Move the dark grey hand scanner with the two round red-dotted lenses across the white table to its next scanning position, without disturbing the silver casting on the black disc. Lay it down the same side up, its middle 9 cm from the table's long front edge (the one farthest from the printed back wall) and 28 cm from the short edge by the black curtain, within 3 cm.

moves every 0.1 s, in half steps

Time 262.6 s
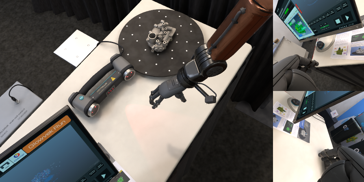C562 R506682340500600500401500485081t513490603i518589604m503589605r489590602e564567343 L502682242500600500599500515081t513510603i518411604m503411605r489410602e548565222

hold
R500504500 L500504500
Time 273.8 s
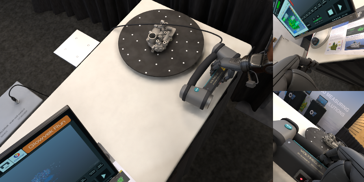C562 R558717383468595493423479561034t513514604i518560605m504560605r489561602e587604362 L502697242500600500599500515081t513510603i518411604m503411605r489410602e548580222

R496534502
R498522500
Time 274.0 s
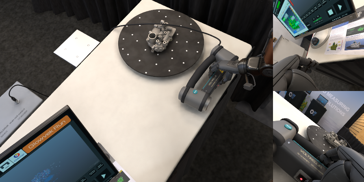C562 R557721383468595493423479561034t513514604i518560605m504560605r489561602e587608363 L502697242500600500599500515081t513510603i518411604m503411605r489410602e548580222

R500508498
hold
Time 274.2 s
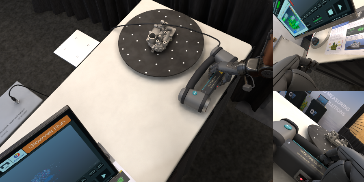C562 R557722383469595493423479561034t513514604i518560605m504560605r489561602e587610364 L502697242500600500599500515081t513510603i518411604m503411605r489410602e548580222

R502492500
hold
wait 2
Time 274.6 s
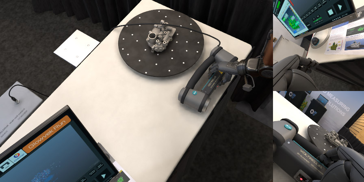C562 R557722383469595493423479561034t513514604i518560605m504560605r489561602e587610364 L502697242500600500599500515081t513510603i518411604m503411605r489410602e548580222

R504494500
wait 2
Rt508544481i499476492r500494499
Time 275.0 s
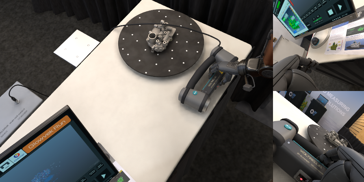C562 R557722383469595493423479561034t513514604i518560605m504560605r489561602e587610364 L502697242500600500599500515081t513510603i518411604m503411605r489410602e548580222

R502496500500500500500t504523495i499488497m500493498r500497500
Rt500499500i499500500m500501500r500501500
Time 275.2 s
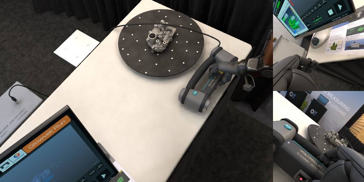C562 R557722383469595493423479560035t513513604i519561605m504561606r489561602e587610364 L502697242500600500599500515081t513510603i518411604m503411605r489410602e548580222

R500496498t500498500i499502500m500502500r500502500
R502496498t500496499i500504500m500504500r500504500
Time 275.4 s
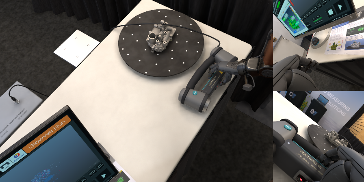C562 R557722383469595493423479561039t513511604i518563605m504562606r489562602e587610364 L502697242500600500599500515081t513510603i518411604m503411605r489410602e548580222

Rt500490499i500511500m500511500r500512500
Rt500488499i500516499m500514499r500513500
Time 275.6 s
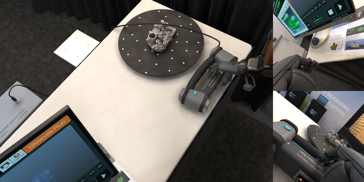C562 R558722383469595493423479561050t513506604i518569606m504568606r489569602e587610364 L502697242500600500599500515081t513510603i518411604m503411605r489410602e548580222

Rt500494500i500509499m500509499r500508500
Rt500500501i500502500
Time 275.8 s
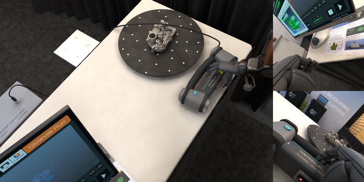C562 R558722383469595493423479561061t513502604i518576605m503575605r489574602e587610364 L502697242500600500599500515081t513510603i518411604m503411605r489410602e548580222

R504486500
R512466501
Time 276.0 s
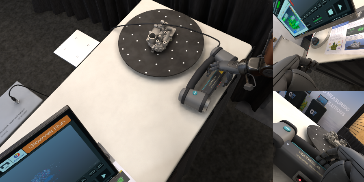C562 R558720383469595493423479561059t513503604i518574605m503575605r489574602e587609363 L502697242500600500599500515081t513510603i518411604m503411605r489410602e548580222

R521446504
R525430505t500501500
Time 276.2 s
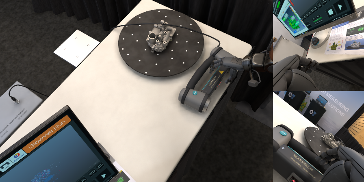C562 R561714384469595493423479561058t513503605i518574605m503575605r489574602e588604362 L502697242500600500599500515081t513510603i518411604m503411605r489410602e548580222

R527420505
R527418507
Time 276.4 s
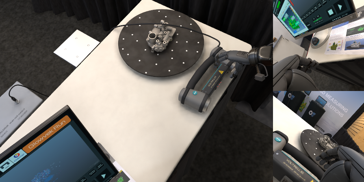C562 R563705384469595493423479561058t513504605i518574605m503575605r489574602e589596359 L502697242500600500599500515081t513510603i518411604m503411605r489410602e548580222

R523426505
R519440504
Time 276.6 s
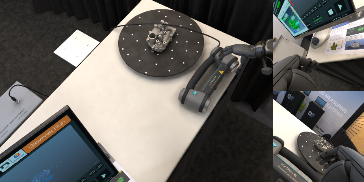C562 R566697385469595493423479561058t513504604i518574605m503575605r489574602e590589356 L502697242500600500599500515081t513510603i518411604m503411605r489410602e548580222

R512460503
R504482502
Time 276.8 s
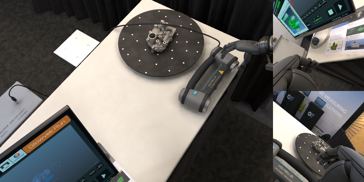C562 R567694385469595493423479561058t513504604i518574605m503575605r489574602e591585353 L502697242500600500599500515081t513510603i518411604m503411605r489410602e548580222

hold
R500500500
hold
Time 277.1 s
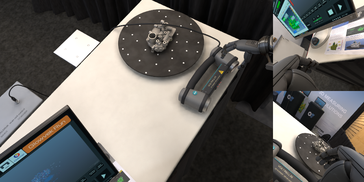C562 R567694385469595493423479561058t513504604i518574605m503575605r489574602e591585353 L502697242500600500599500515081t513510603i518411604m503411605r489410602e548580222

hold
hold
R498500500
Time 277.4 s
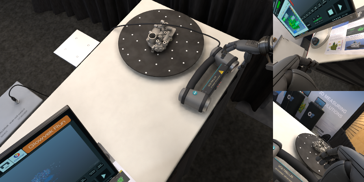C562 R567694385469595493423479561058t513504604i518574605m503575605r489574602e591585353 L502697242500600500599500515081t513510603i518411604m503411605r489410602e548580222

hold
R500500500
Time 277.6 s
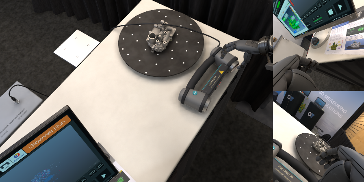C562 R567694385469595493423479561058t513504604i518574605m503575605r489574602e591585353 L502697242500600500599500515081t513510603i518411604m503411605r489410602e548580222

hold
hold
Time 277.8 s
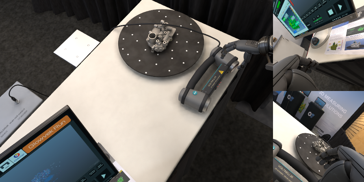C562 R567694385469595493423479561058t513504604i518574605m503575605r489574602e591585353 L502697242500600500599500515081t513510603i518411604m503411605r489410602e548580222

hold
hold
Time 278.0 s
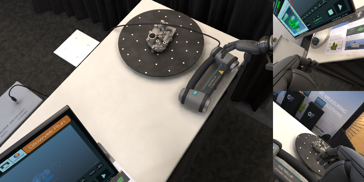C562 R567694385469595493423479561058t513504604i518574605m503575605r489574602e591585353 L502697242500600500599500515081t513510603i518411604m503411605r489410602e548580222

hold
hold
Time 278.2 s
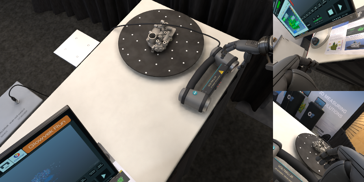C562 R567694385469595493423479561058t513504604i518574605m503575605r489574602e591585353 L502697242500600500599500515081t513510603i518411604m503411605r489410602e548580222

done
